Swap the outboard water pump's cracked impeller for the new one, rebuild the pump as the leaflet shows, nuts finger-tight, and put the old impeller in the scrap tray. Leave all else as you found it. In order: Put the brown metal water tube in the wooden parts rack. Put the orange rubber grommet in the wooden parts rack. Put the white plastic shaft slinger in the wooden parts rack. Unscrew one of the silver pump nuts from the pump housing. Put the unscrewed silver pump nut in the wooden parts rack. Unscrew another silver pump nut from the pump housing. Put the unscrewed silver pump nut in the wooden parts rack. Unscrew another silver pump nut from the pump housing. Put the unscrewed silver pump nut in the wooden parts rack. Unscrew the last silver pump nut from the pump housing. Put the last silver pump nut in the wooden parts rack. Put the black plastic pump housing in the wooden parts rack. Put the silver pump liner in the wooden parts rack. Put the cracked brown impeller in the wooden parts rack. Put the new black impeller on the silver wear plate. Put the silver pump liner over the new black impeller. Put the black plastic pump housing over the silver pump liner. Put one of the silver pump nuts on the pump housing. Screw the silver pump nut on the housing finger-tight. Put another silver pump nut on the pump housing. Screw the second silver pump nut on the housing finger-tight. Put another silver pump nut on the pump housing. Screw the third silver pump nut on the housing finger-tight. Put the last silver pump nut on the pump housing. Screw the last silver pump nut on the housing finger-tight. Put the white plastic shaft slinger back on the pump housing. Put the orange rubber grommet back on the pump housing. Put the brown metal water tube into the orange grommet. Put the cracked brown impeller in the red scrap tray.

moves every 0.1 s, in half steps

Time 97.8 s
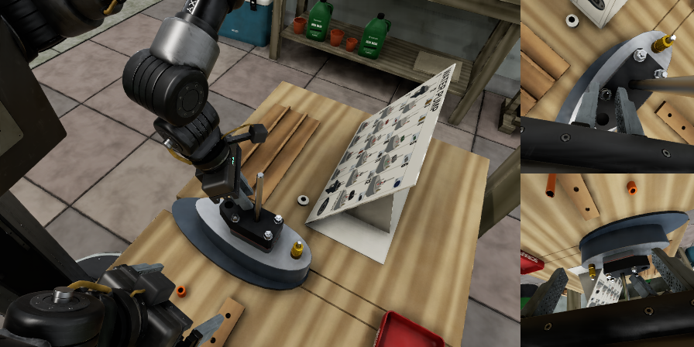C551 R478621292535581547420500559110e433558201 L499632341544590499499500400022e494533382

L500502500500536500500
L500502502500542500500e503512557
L498500500500544500500
L498500498500542500500
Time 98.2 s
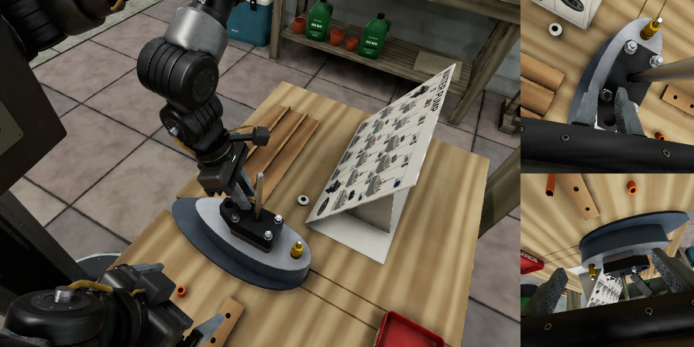C551 R478621292535581547420500559110e433558201 L499632341542590488471500404022e495536393

L499500496500542500500
L500500498498542500500
L500500500498542500500
L500500500500542500500
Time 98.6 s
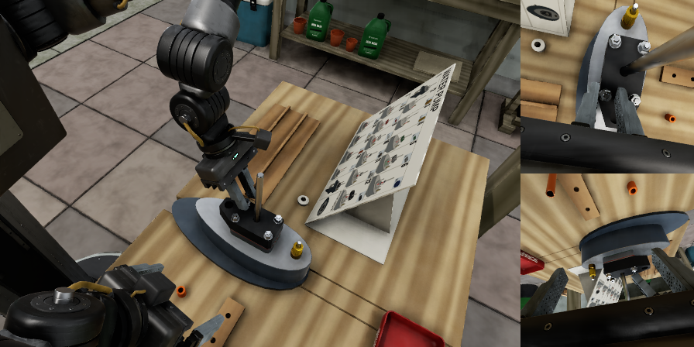C551 R478621292535581547420500559110e433558201 L499632341537590476445500416022e494541407

L498500500500544500500
L496500497500544500500
L496500497500542500500
L496500497500542500500e487516547
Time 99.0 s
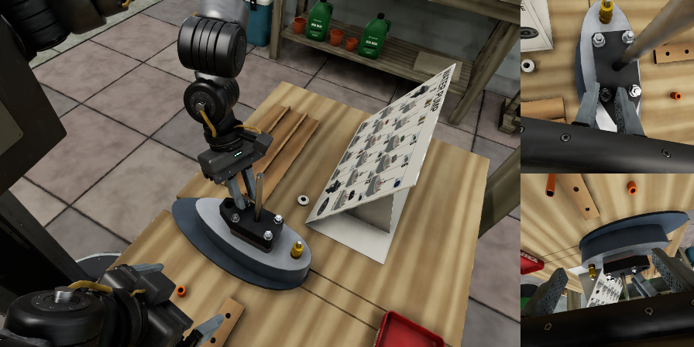C551 R478621292535581547420500559110e433558201 L498632340528590467422500437022e492546419

L498500500498542500500
L498498498498542500500
L498498498500542500500
L498500500500542500500
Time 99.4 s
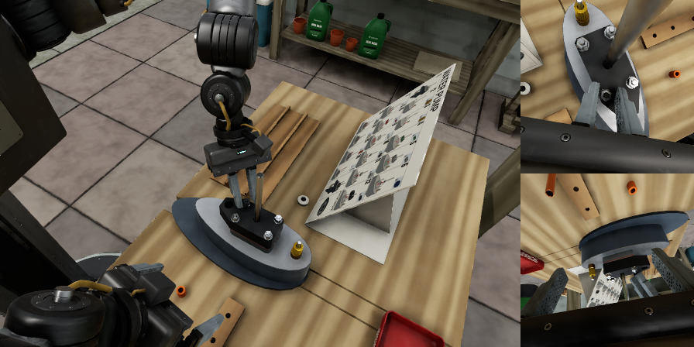C551 R478621292535581547420500559110e433558201 L498632340517590460407500462022e490549426

L498500500500544500500
L498500500500544500500e494502511
L498500500500542500500
L496500501500542500500
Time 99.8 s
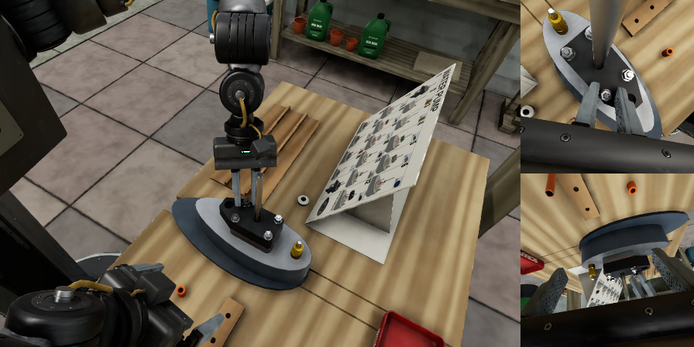C551 R478621292535581547420500559110e433558201 L498633340504590456400500492022e489550429

L496500501500542502500
L498500500500542500500
L500502500500542500500
L498502502500542500500
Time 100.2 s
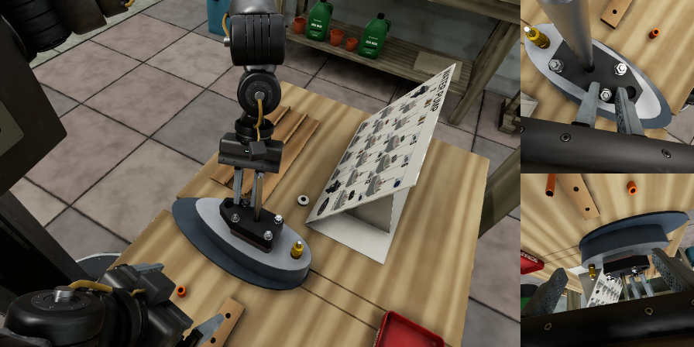C551 R478621292535581547420500559110e433558201 L497633340491590457402500521022e489551428

L498500502500542500500
L498500502500542500500e508486473
L500500500500532500500
L500500500500518500500
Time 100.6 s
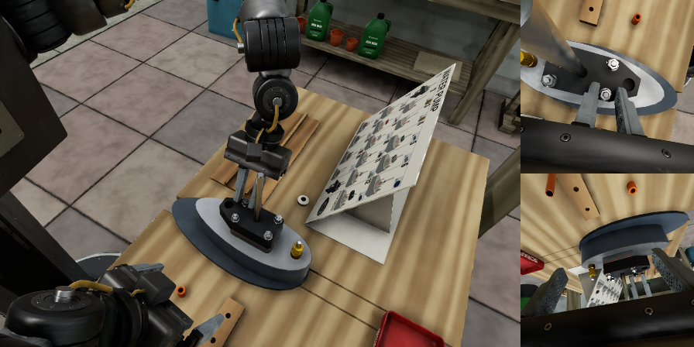C551 R478621292535581547420500559110e433558201 L497633341479590461412500547022e491549423

hold
hold
L498500500500498500478
hold
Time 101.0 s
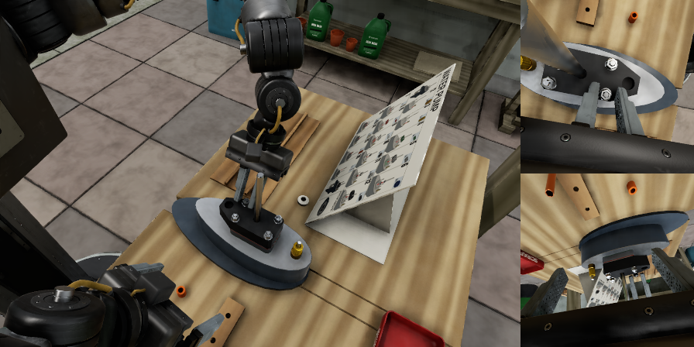C551 R478621292535581547420500559110e433558201 L497633341478590462413500549022e491549423

hold
hold
hold
hold
L498500502502498500500
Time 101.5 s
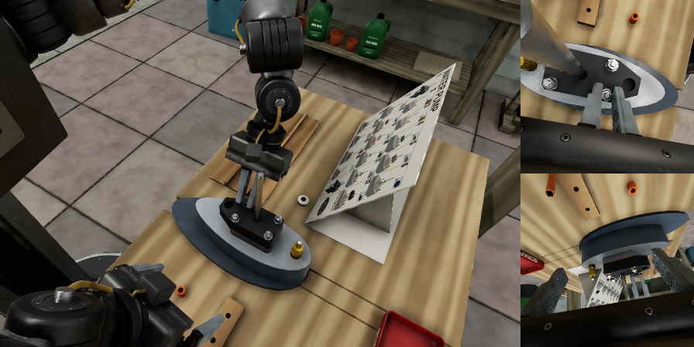C551 R478621292535581547420500559110e433558201 L497633340479590461413500549014e491549423

L500500502502484500500
L500500502500468500500
L502498502500460500500
L501498504500458502500
